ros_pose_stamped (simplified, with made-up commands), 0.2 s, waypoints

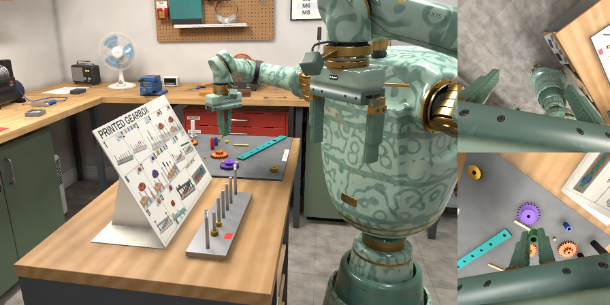R 339 -383 140, 0 -1 -100, 99 10 0, 14. L 486 305 295, 0 0 -100, 0 -100 0, 110. Base. Camera 932 771 490, -44 -84 -31, -88 47 -3
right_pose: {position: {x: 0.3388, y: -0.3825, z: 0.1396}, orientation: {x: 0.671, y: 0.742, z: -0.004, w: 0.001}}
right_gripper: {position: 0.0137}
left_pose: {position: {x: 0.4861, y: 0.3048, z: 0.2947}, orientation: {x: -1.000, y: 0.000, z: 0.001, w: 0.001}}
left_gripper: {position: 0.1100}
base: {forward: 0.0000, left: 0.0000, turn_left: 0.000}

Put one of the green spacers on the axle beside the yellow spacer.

right_pose: {position: {x: 0.3639, y: -0.3356, z: 0.1398}, orientation: {x: 0.679, y: 0.734, z: 0.000, w: 0.000}}
right_gripper: {position: 0.0000}
left_pose: {position: {x: 0.4855, y: 0.3048, z: 0.2950}, orientation: {x: -1.000, y: 0.000, z: 0.000, w: 0.000}}
base: {forward: -0.0001, left: 0.0000, turn_left: 0.000}
